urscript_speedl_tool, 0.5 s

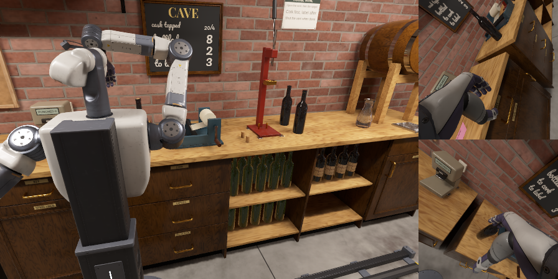R -464 181 1004, 0 100 0, -22 0 98, 96, tips 15 -12 123, 21 106 124, 4 106 125, -13 107 122, -28 104 102. L -804 480 822, -8 95 30, -52 22 -83, 43, tips 15 -18 124, 21 -76 125, 4 -76 125, -12 -77 122, -27 -78 110. Base. Camera 1480, 0 39 92, 100 -1 0

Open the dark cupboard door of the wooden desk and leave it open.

speedl(in_tool([0.000, 0.000, 0.000, 0.00, 0.00, 0.00]), a=5) # right
rq_move(0) # right
set_thumb([0.000, 0.000, 0.000]) # right
set_index([0.000, 0.000, 0.000]) # right
set_middle([0.000, 0.000, 0.000]) # right
set_ring([0.000, 0.000, 0.000]) # right
set_little([0.000, 0.000, 0.000]) # right
speedl(in_tool([0.000, 0.001, 0.000, 0.00, 0.00, 0.00]), a=5) # left
rq_move(140) # left
set_thumb([0.000, 0.000, 0.000]) # left
set_index([0.000, 0.000, 0.000]) # left
set_middle([0.000, 0.000, 0.000]) # left
set_ring([0.000, 0.000, 0.000]) # left
set_little([0.000, 0.000, 0.000]) # left
set_base([0.004, -0.089, 0.020])
